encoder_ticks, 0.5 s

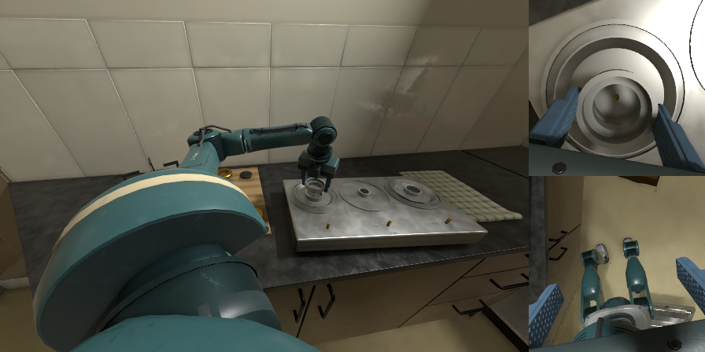R joints 140 21 -97 70 -47 115 -124, 403 -107 479, 0 0 -100, 0 -100 0, 110. L joints 70 73 -65 105 75 -90 59, 465 409 127, 20 11 -97, 48 -87 0, 67. Torso joints 406. Base. Head 60 34. Camera 74 77 492, 41 72 -56, 87 -50 0
3645,2283,940,2845,1508,3356,638,110,2844,2875,1313,3238,2897,1019,2714,67,406,0,0,2048,2733,2439

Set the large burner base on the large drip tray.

3645,2284,940,2846,1508,3356,638,110,2830,2873,1308,3240,2888,1036,2720,57,406,0,0,2048,2733,2439
